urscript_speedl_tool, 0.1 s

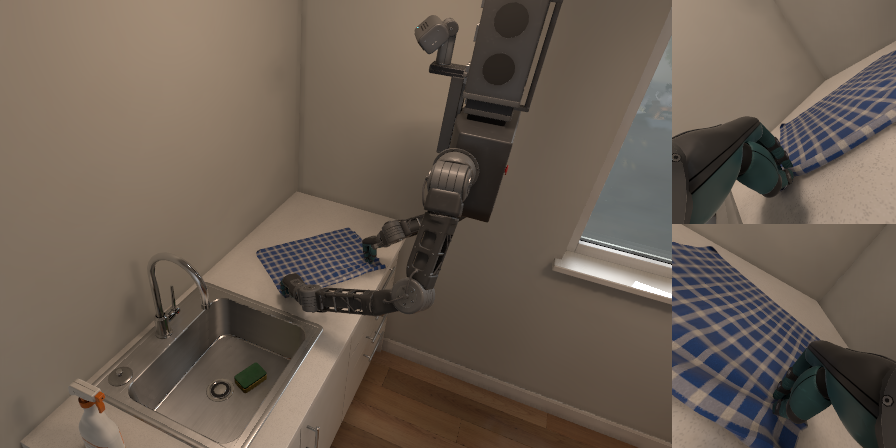R 209 1133 1455, 2 100 1, -56 0 83, 0, tips 14 37 125, 20 51 126, 4 49 125, -13 47 121. L -91 1127 1230, -23 90 38, 44 44 -78, 0, tips 17 -45 122, 21 -58 125, 5 -53 124, -13 -52 121. Base. Camera 2060, 4 55 83, 100 -6 0

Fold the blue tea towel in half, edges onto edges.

speedl(in_tool([0.000, -0.001, -0.027, 0.00, 0.00, 0.00]), a=5) # right
rq_move(255) # right
set_thumb([0.000, 0.000, 0.000]) # right
set_index([0.000, 0.000, 0.000]) # right
set_middle([0.000, 0.000, 0.000]) # right
set_ring([0.000, 0.000, 0.000]) # right
speedl(in_tool([0.000, 0.000, 0.000, 0.00, 0.00, 0.00]), a=5) # left
rq_move(255) # left
set_thumb([0.000, 0.000, 0.000]) # left
set_index([0.000, 0.000, 0.000]) # left
set_middle([0.000, 0.000, 0.000]) # left
set_ring([0.000, 0.000, 0.000]) # left
set_base([0.000, 0.000, 0.00])
